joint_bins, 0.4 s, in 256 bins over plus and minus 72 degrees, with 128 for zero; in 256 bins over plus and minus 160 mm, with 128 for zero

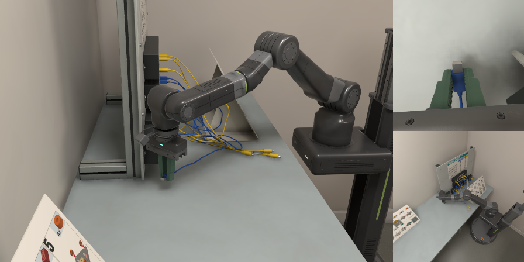R joints -34 68 31 0 82 -14, 700 349 50, -1 -2 -100, 75 -67 0, 15. Torso joints 437. Base. Camera 714 1318 613, -9 -91 -40, -100 9 2

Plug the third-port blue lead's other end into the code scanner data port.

127 114 135 128 134 151 1 128 128 128 128
